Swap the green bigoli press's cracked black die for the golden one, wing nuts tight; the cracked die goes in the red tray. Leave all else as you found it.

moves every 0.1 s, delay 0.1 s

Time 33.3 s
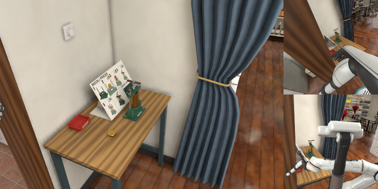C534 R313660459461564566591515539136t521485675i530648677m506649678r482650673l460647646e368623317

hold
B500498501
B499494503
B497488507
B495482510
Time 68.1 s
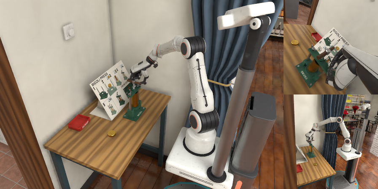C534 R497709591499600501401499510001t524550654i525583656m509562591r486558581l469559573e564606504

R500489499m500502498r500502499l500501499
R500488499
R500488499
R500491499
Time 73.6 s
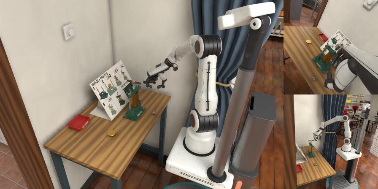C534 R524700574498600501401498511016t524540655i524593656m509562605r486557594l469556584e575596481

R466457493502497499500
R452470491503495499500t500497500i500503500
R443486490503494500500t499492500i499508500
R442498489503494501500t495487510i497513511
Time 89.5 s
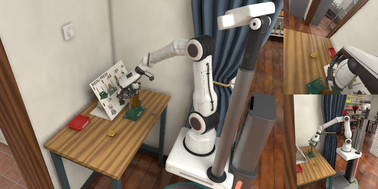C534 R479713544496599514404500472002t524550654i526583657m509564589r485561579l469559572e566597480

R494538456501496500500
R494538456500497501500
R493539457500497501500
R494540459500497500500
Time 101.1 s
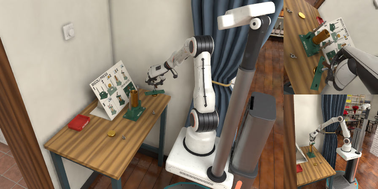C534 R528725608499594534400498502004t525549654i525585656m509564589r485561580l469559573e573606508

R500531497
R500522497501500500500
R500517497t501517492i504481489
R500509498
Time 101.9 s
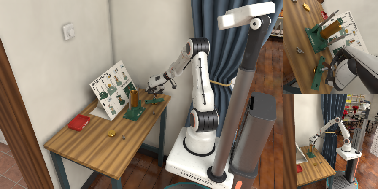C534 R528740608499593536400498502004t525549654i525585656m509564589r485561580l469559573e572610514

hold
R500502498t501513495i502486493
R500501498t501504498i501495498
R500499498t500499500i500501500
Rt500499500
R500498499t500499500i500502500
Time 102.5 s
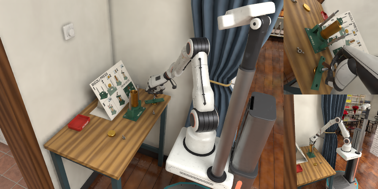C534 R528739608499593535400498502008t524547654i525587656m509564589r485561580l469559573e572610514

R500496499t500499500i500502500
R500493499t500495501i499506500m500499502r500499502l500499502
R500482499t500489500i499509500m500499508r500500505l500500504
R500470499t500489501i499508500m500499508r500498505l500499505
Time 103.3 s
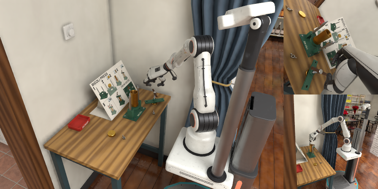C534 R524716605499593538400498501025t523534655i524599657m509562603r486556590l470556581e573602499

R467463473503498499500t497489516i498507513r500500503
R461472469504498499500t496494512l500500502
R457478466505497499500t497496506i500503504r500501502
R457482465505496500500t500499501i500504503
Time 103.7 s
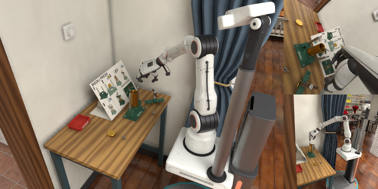C534 R510704595499591542400499499039t519524671i522606670m509562605r486556592l470555584e571598488

R459489465505497500500t502499500r500501501
R462497468505497500500t503498501
R472512476t502500500
R482524485502498501500
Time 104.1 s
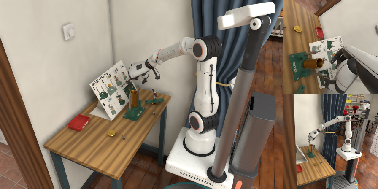C534 R492702580498587549400501495043t522522672i521610672m509562605r486557594l470555584e571596477

R492527493
R498523497
R501513499
hold
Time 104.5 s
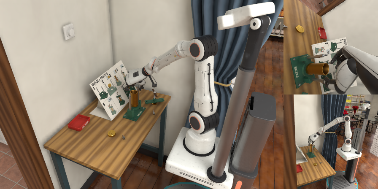C534 R489711579497586550400501493042t522523672i522610673m509562605r486557594l470555584e568597480

hold
hold
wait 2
R500500500
hold
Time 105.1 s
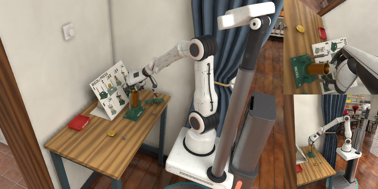C534 R490711579497587550400500493042t522523672i522610672m509562605r486557594l470555584e568597480

hold
hold
R501510500
R501520500
R501521499
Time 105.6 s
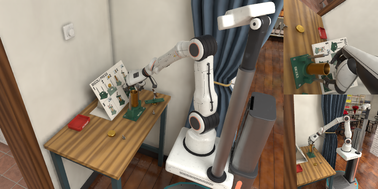C534 R489715579497587550400500493042t522523672i522610673m509562605r486557594l470555584e567597483

R501516499
R501507499
R501502499
hold
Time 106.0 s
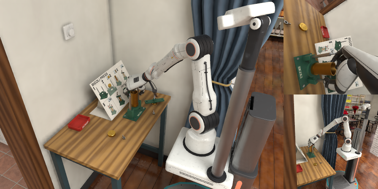C534 R490720579497587550400500493042t522523672i522610673m509562605r486557594l470555584e565598485

Rt500501498i500497495
Rt500505490i500495491
Ri501495491
Rt500503491i501496491
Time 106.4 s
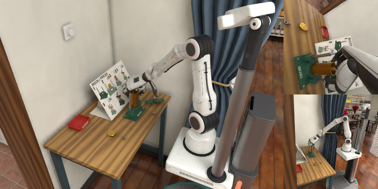C534 R490720579497587550400500493035t522527665i522606665m509562605r486557594l470555584e565598485

Rt501504491i501496492
Rt501504493i501496495
Rt501504496i500501501
Rt500502503i501496499
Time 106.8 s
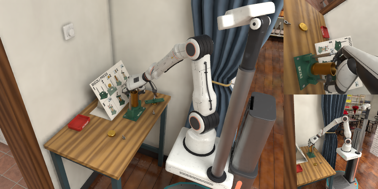C534 R489720579497587550400500493029t523531655i523602657m509562605r486557594l470555584e565598485

Rt500510501i502488496m500500497r500500497l501501497
Rt501518498i503480492m500500495r500500496l501501496
Rt502521495i503480492r500500496
R500498500t502520493i503480491m500500495r500500496l501501496
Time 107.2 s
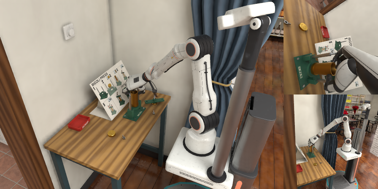C534 R490720579497587550400500493027t522533658i523600657m509562601r486557590l470556581e565598485

R500496500t503521490i504479491m500500496r500500496
R500493500m500500496r499500496l500501497
R501489500t502520491m500500496r499501496l500501497
R501486499m500500496r500501496l500501497
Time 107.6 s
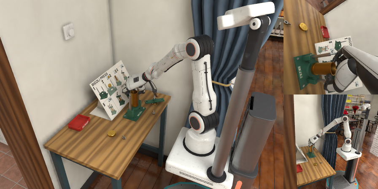C534 R489719579497587550400500493026t524534656i524600657m509562596r486557586l470557577e566598484

R501483499m501500496r500501496l500501497
R500482499t501520493m501501496r500501497l500501497
R500484499
R501489499m500502498r499502498
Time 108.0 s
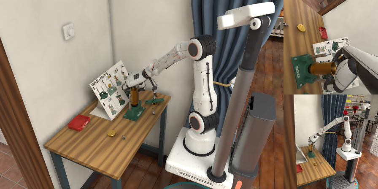C534 R489713579497586550400500493027t524533656i524600657m510563591r486558581l469559573e568597481

R501495499
hold
hold
R501482499
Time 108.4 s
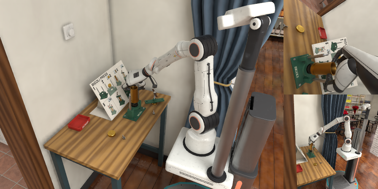C534 R489712579497586550400500493027t524533656i524600657m510564589r485560580l469559572e568597481

R500465498
R500450496499501500500
R499445493499503500500
R498446485500507500500
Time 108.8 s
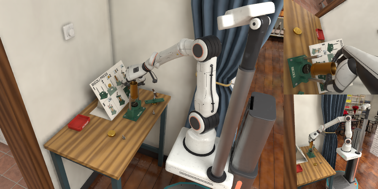C534 R489699578497587550400500494027t524533656i524600657m510564589r485560580l469559572e572595475

R496452477500509500500
R496467474500510500500
R496486475500510499500
R496499476500510499500
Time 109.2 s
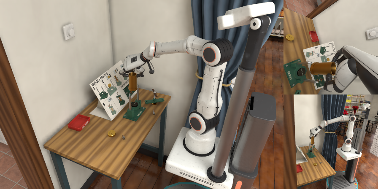C534 R488680570502586550400499506027t524533656i524600657m510564589r485560580l469559572e579594462

R495501477500510500500
R495500476500509501500
R496505477500509500500
R497512478500509500500
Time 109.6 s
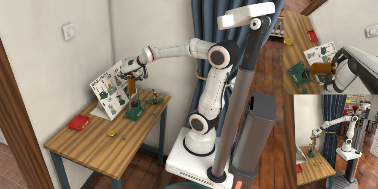C534 R486682559510586550402499522027t524533656i524600657m510564589r485560580l469559572e585595457

R497517478500509500500
R496518478500508500500
R496521480500508500500
R497531482500507500500
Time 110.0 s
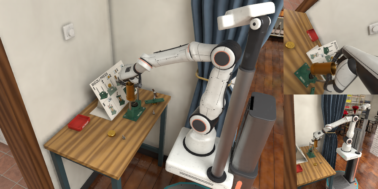C534 R485690550517586548406499534027t524533656i524600657m510564589r485560580l469559572e585595459

R498540483500507501500
R498546486500505501500
R499552490500504500500
R500555494
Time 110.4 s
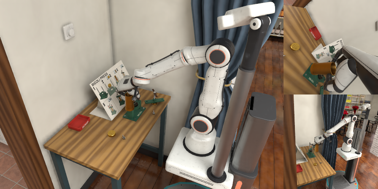C534 R483708543521586546410499543027t524533656i524600657m510564589r485560580l469559572e576594465

R501552497
R501544498500500501500
R502538499
R501529500
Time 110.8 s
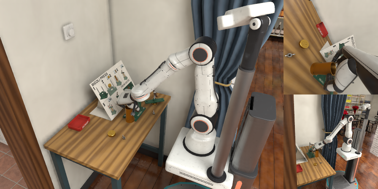C534 R483730542522586546410500544027t524533656i524600657m510564589r485560580l469559572e560597472

R501520500
R502512500
R502507500
R501502500
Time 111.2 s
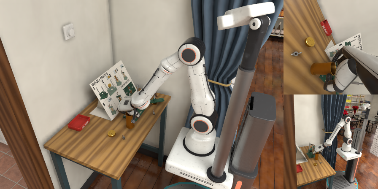C534 R483739542522586546410499544027t524533656i524600657m510564589r485560580l469559572e554599475

hold
hold
R501500500t501514496i502485495r500501499
R500499499t500504499i500495499r500501500
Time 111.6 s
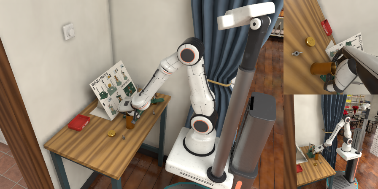C534 R483740542521586546410499544028t523533655i524600656m510564589r486560580l469559572e554599476

R500497498t500500501i500501500r500499500
Rt498500502r500499500
R500497499t500500503i500502501
R500496499t502499506i499502503
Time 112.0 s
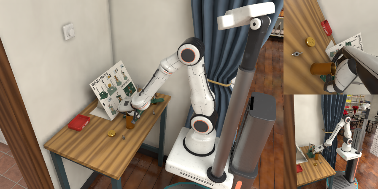C534 R483739542522586546410499544031t522531658i524602657m510564589r486559580l469559572e555598475

R500494499t500495511i498507513m500499503r500499502l500499502
R500491500t497494513i499504512m500499508r500499505l501498505
R501487500t498494509i500501508m499499508l500498504
R501485500t498498502i499502503m499500509r500499509l501498507
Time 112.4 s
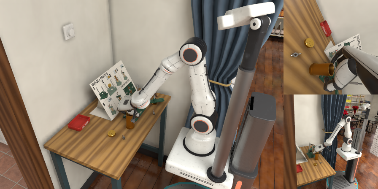C534 R483736541521586546410499544040t521525671i522608670m509563595r486558583l469557576e556598474

R501485500i499503502m500499508
R501487500t500500499m500499506r500499506l501499506
R501493500r500500503l501500502
R500498500m500500502r500500503l501500502
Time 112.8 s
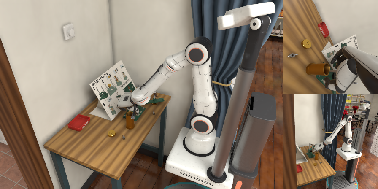C534 R483730541521586546410499544041t521524672i521610672m509562604r486557592l470556583e562596471

Rm500500501
Rr500500501l500500501
R501497501t500501498i500497495l500500501
R501487505502500496500t500505490i501495491
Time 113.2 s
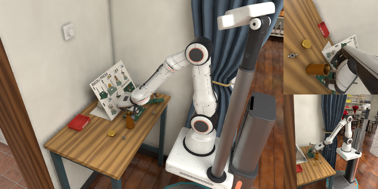C534 R483730541522586546410499544040t522524671i521609671m509562605r486557594l470556584e562596471

R501476509503500492500i501495491
R500470511502500490500t500503491i501497493
R501470512501500489500t500503500i500496498r500500499l500500499
R501470512500500488500t500500499i500499498r499500500l501500500
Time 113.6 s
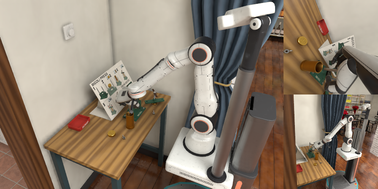C534 R484718546533581549411510544032t522529661i522603661m509562605r486557594l470556585e565596470

R501470513499500488500t500503500i500498500r500500499
R501469514497499487500t501507497i501494498m500500496r500501497l500500497
R501470514495499486500t501499498i500501499m500500501r500500501l500500501
R501469515493499486500t501497498m500500501r500500501l500500501
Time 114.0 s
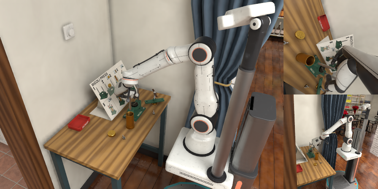C534 R485705552547575546414528542025t522534659i523599659m509562603r486557592l470556583e564596471

R502470517490497487500
R503471519487496488500
R504473519485495489500
R505477520482493492500
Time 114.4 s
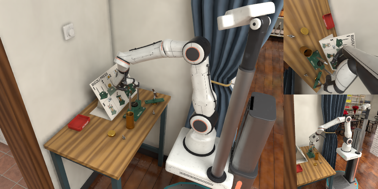C534 R486692558558573535419550529031t523530658i523603659m509562605r486557594l470556585e558598477

R505480521479491496500
R506485522477488500500
R507492521477486505500
R508500521478485510500
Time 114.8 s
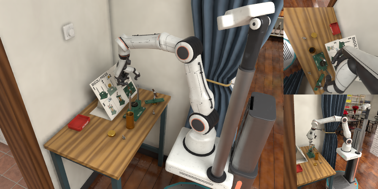C534 R488687566553583521416554496031t523530658i523603659m509562605r486557594l470556585e553602488

R508508521481486514500
R508517519483487517500
R509526518485487520500
R510536517488488522500
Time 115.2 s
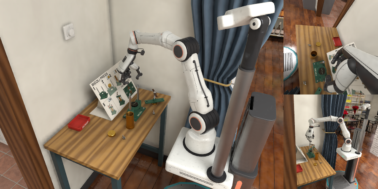C534 R488694573526596507410527465032t523530658i523603659m509562605r486557594l470556585e554606501

R510545516490490524500
R508551512493493519500
R505554505497497509500
R502552500499500503500
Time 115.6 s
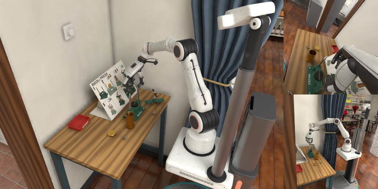C534 R489715578500600498412499453032t523530658i523603659m509562605r486557594l470556585e555614514

R502545498
R503537498
R503529498
R502519498
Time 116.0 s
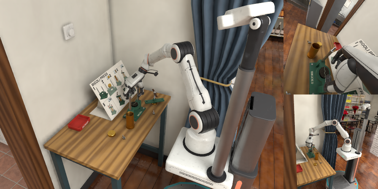C534 R489732578499600497412498453032t523530658i523603659m509562605r486557594l470556585e553619519

hold
hold
hold
hold
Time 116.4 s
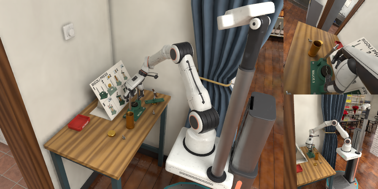C534 R489734578499600498412498453032t523530658i523603659m509562605r486557594l470556585e553619519

hold
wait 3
R501511498
R501523498
R501524498
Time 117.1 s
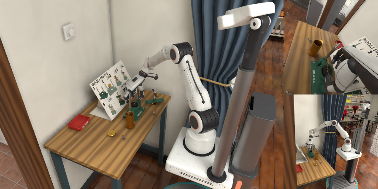C534 R490739578500600497412499453032t523530658i523603659m509562605r486557594l470556585e552621521

R501517499
R501508499501500500500
hold
Rt501506497
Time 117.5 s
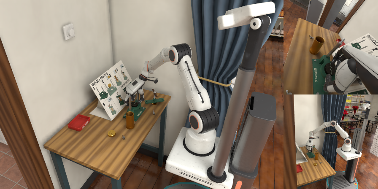C534 R490742578500600498412499453031t523530657i523603659m509562605r486557594l470556585e552622522

R501504499t501512497
hold
Rt499500501i500495499
R501502499t500506499i502486497m500500496r500500497l500500497
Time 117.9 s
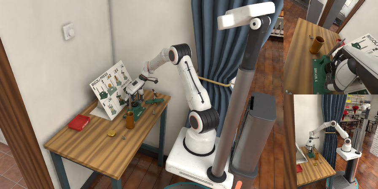C534 R490743578499600498412498453026t523536656i523604658m509562605r486557594l470556585e552622522

Rt501514496i503479493r500500496l501500496
R501500499t502518494i504479492m500500495r500500496l501501496
R501498499m500500495r500500496l501501496
R501493499r500500496l501501496
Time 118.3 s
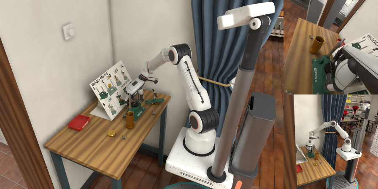C534 R489743578500600498412499453025t523535656i524600658m509562599r486557589l470556580e552622522

R501488499m500500496r500501496
R501482499m500500496r500501496l500501497
R501478499
R500482499m500500496r499501496l500501497
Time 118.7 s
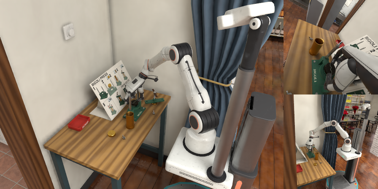C534 R490738578500600498412499453025t523535656i524600658m509562595r486558584l470557576e552620521

R500490499m500500496l500501497
hold
Rm500502498r500502498l500501498
hold
R501490499
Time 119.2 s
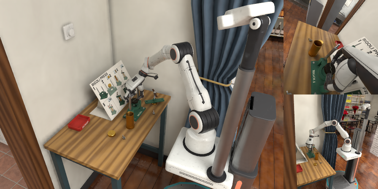C534 R490735578500600498412499453026t523535656i524600658m509563590r486559580l469559572e553619519

R501475500m500500499r499502499
R500457500
R500446499
R496440497500502500500
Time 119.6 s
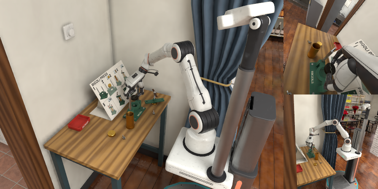C534 R490722578499600498412499453026t523535656i524600658m509564589r485561579l469559572e556614514

R488440495499507500500
R474450491499514499500
R460468486500522499500
R450482482500528500500
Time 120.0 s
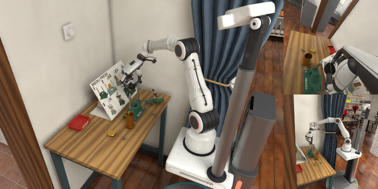C534 R481700576500600498405499468026t523535656i524600658m509564589r485561579l469559572e556607504

R448489481500530500500
R451491482501528501500
R455492484502526501500t502519493i502482493
R460493485502524501500
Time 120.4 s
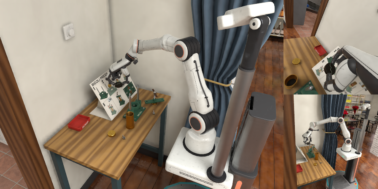C534 R459696568500600497401500511026t523535656i524600658m509564589r485561579l469559572e553604494

R463494486502521501500
R466494487502519501500
R467494488502519501500
R468494489502518501500
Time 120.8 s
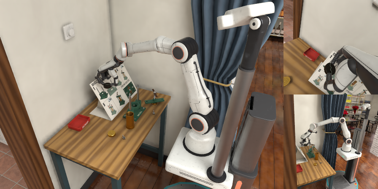C534 R443694563500600497409501542026t523535656i523600657m509564589r485561579l469559572e549604489

R468494489502518501500
R467494488502518500500
R466495487502519500500
R463497487502521500500
